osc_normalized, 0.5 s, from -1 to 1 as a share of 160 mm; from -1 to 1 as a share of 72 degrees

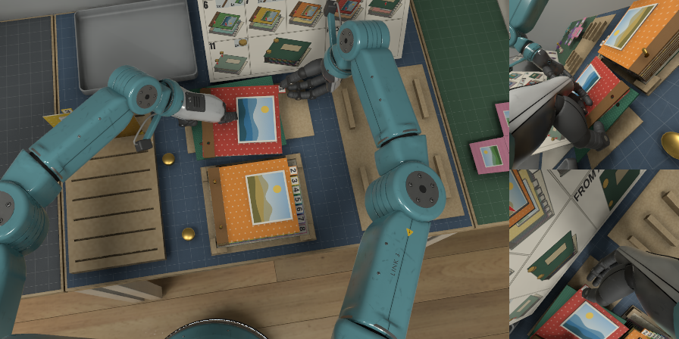R 656 -282 39, 7 84 -53, -4 -53 -85, 15, tips 15 31 124, 21 62 125, 4 62 125. L 604 -104 29, 15 0 -99, 5 100 0, 23, tips 16 -20 106, 16 -73 107, 6 -44 74. Base. Camera 199 -143 979, 29 -4 -95, -14 -99 0

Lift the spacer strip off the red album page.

[0.000, 0.000, 0.000, 0.000, 0.000, 0.000, 0.68, 0.000, 0.000, 0.000, 0.000, 0.000, 0.000, 0.000, 0.000, 0.000, 0.000, 0.000, 0.000, 0.000, 0.000, 0.000, 0.70, 0.007, -0.031, 0.000, 0.007, 0.051, -0.001, 0.000, 0.000, 0.000, 0.000, 0.000, 0.000]
